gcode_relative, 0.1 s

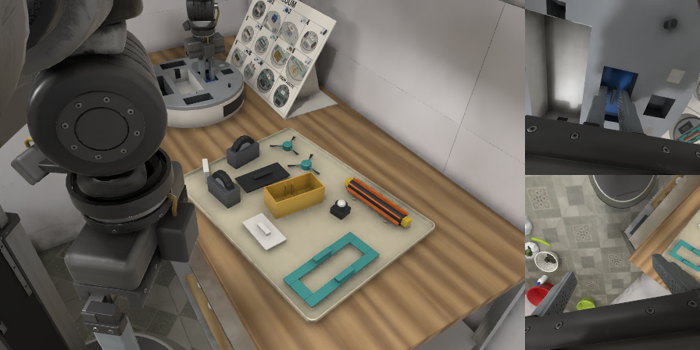R 349 -168 335, 0 0 -100, 0 100 0, 110. L 130 768 72, 1 -1 -100, 82 57 0, 17. Base. Camera 478 -370 668, -12 76 -64, 99 16 0

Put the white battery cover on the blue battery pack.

T2 G91 G1 X0.2 Y-0.7 Z2.7
